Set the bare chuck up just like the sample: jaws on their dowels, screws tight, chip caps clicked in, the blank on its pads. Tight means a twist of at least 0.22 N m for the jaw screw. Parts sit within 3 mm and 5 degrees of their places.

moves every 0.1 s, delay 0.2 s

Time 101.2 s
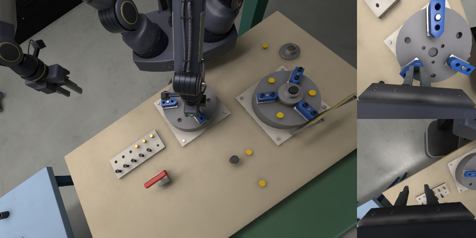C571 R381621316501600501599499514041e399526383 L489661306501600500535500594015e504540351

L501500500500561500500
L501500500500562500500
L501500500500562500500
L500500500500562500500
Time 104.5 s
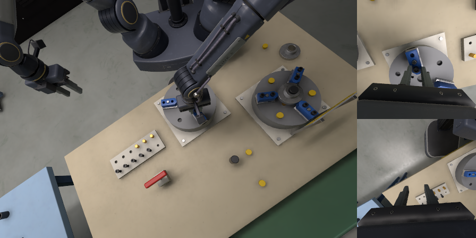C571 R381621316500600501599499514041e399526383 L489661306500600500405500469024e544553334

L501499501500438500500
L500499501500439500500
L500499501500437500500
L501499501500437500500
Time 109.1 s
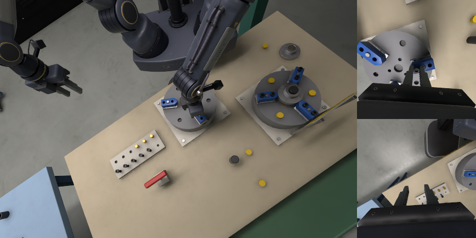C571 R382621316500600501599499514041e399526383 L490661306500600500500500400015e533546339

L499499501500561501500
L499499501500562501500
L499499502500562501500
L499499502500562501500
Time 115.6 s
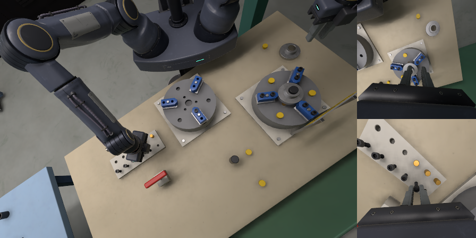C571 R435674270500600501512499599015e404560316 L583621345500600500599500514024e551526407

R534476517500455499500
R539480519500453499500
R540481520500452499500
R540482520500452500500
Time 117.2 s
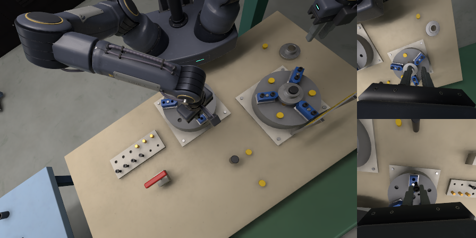C571 R495648298500600500436500423015e423561312 L583621345500600500599501514024e551526407

hold
hold
hold
R499500501
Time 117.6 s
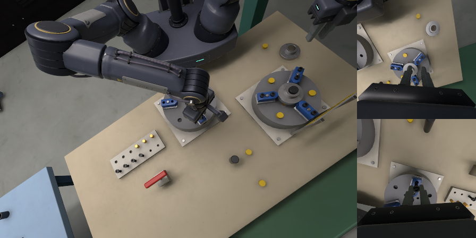C571 R495652298501600500441500419015e423562311 L583621345499600500599501514024e551526407

R498501501
R498502501
R498503501
R499504501
R499505501
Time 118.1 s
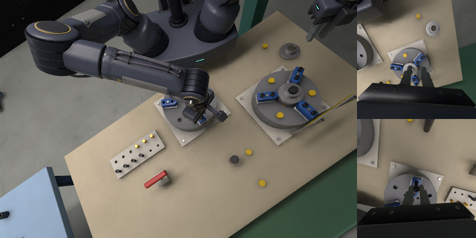C571 R495653298501600500441500419015e423563311 L583621345499600500599501514024e551526407

R499505501
R499505501
R499505501
R499505501
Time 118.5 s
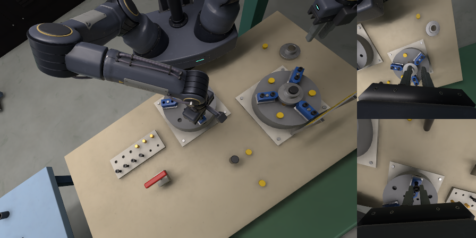C571 R495655298501600500441500419015e424564310 L583621345499600500599501514024e551526407

R499505501
R499505501
R499505501
R499504501
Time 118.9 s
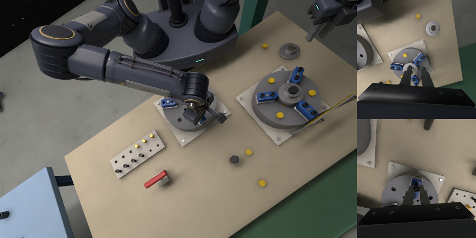C571 R495657298501600500441500419015e424565310 L583621345499600500599501514024e551526407

R500504501
R500505501
R499505501
R499505501
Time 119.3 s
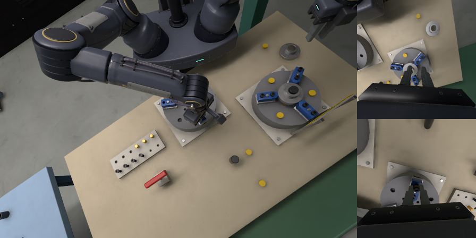C571 R495660298501600500441500419015e425566309 L583621345499600500599501514024e551526407

R499504501
hold
R499499501
hold
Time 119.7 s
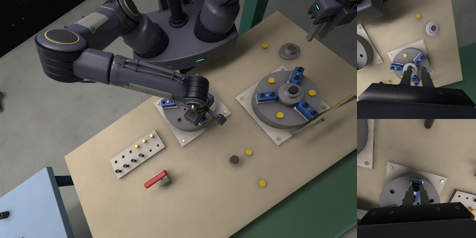C571 R495661298501600499441500419015e425566309 L583621345499600500599501514024e551526407

hold
hold
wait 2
R498499501500525501500
R498500501500550501500
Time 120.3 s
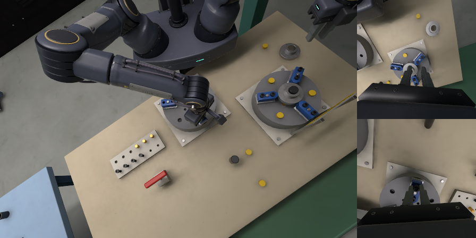C571 R495661298501600500441500419015e425566309 L583621345499600500599501514024e551526407

R498500501500561501500
R498500501501561501500
R498500501501562501500
R498500501500561501500
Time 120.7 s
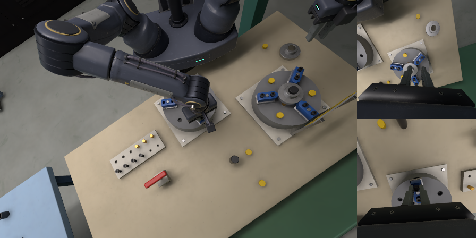C571 R495661298500600499403500474015e429561312 L583621345499600500599501514024e551526407

R498500501500561501500e512489509
R498500501500562501500
R498500501501563501500
R498500501501563501500
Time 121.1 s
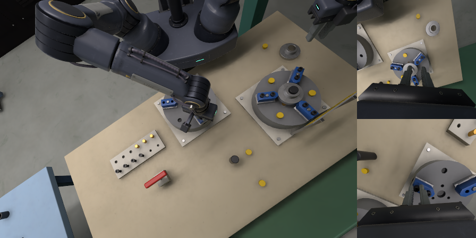C571 R495661298500600500419501558015e434555316 L583621345499600500599501514024e551526407

R498500501501561501500
R498500501501563501500
R498500501501561501500
R498500501501563502500
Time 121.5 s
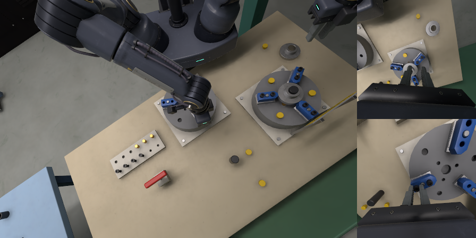C571 R495661298500600500495500600015e440551321 L583621345499600500599501514024e551526407

R498501501501563501500
R498501501500561501500
R498501501500561501500
R498501501500562501500
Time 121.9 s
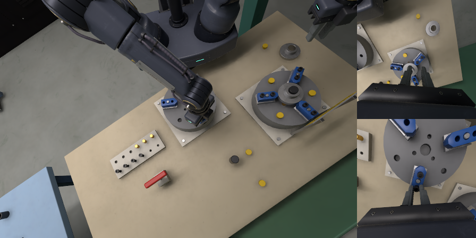C571 R495661298500600501575499566015e447547327 L583621345499600500599501514024e551526407

R499501501501562501500e517496513
R499501501501562501500
R499501501500562501500
R499501501500562501500
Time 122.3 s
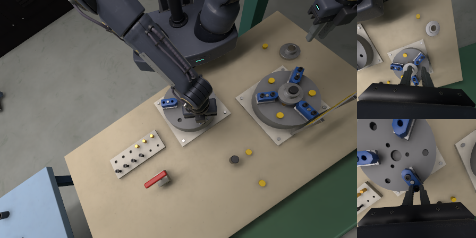C571 R495661298500600501599500483015e455545333 L583621345499600500599501514024e551526407

R499501501500562501500
R499501501500561501500
R499501501500562501500
R499501501500558500510
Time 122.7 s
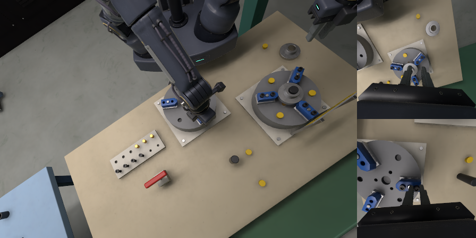C571 R495661298500600501548500412015e464544340 L583621345499600500599501514024e551526407

R499501501500538500509
R499501501500518500500
hold
hold
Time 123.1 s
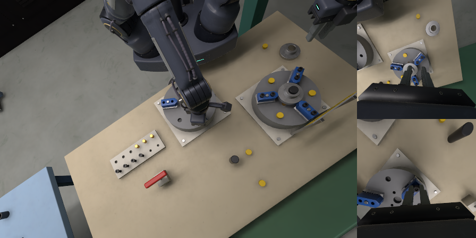C571 R495661298501600500483500401023e469545344 L583621345499600500599501514024e551526407

hold
hold
hold
R499500501499475500500
R499500501499450500500
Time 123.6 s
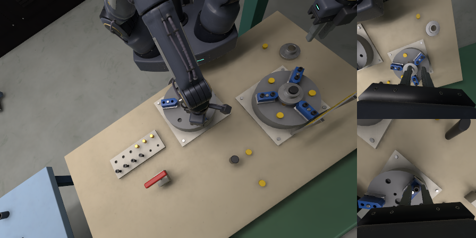C571 R495661298501600500481500402024e469545345 L583621345499600500599501514024e551526407

R499499500500439500500
R499499500500438500500e476499480
R499499501500439499500
R498499501500438499500
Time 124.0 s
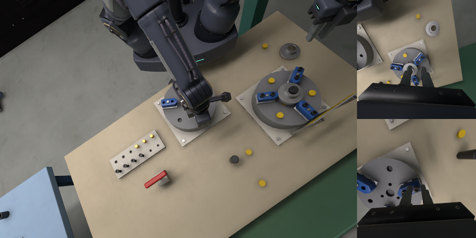C571 R495661298500600500546500411024e462544338 L583621345499600500599501514024e551526407

R498499501500438499500
R499499501500438500500
R499499501500438500500
R499499501500438499500
